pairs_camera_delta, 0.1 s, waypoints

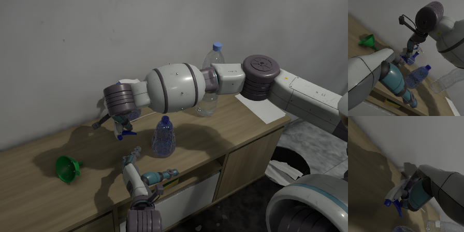R -179 20 1144, 25 57 79, -51 -61 60, 17, tips 22 28 153, 24 75 155, 9 55 80. L -62 148 998, 48 -29 83, 84 41 -35, 119, tips 21 14 152, 30 -130 153, 6 -130 154. Camera 889, 7 -73 -68

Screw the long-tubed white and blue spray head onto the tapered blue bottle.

R: position x=+0 y=-2 z=-2 rotation rx=-0.1 ry=+0.2 rz=-0.2 grip=-16 thumb thumb_x=+1 thumb_y=+6 thumb_z=-1 index index_x=+1 index_y=-5 index_z=-1 middle middle_x=+0 middle_y=+0 middle_z=+0 | L: position x=-1 y=+0 z=+0 rotation rx=+0.1 ry=+0.7 rz=+0.0 grip=-1 thumb thumb_x=+0 thumb_y=-1 thumb_z=+0 middle middle_x=+0 middle_y=+0 middle_z=+1
